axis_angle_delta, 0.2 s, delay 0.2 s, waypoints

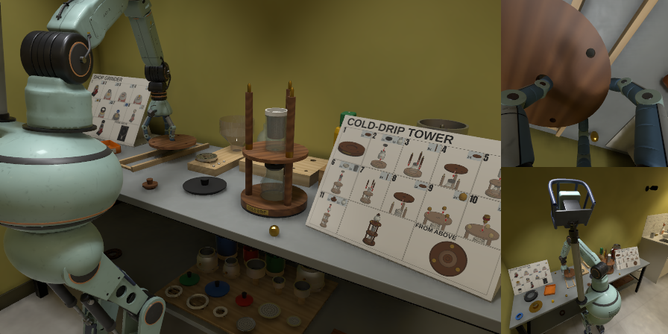R 468 187 70, 0 1 -100, 8 100 1, 85, tips 0 -58 147, 42 21 147, -41 22 147. Base. Camera -578 -904 473, 79 51 -34, 54 -84 0

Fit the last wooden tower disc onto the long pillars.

position: -0.1 -0.3 1.0; rotation: -0.33 0.04 -0.94 0.5; gripper: 6.9; thumb: 0.0 1.9 -0.1; index: -0.9 -1.3 -0.2; middle: 1.0 -1.3 -0.2
base: 0.1 0.1 0.0
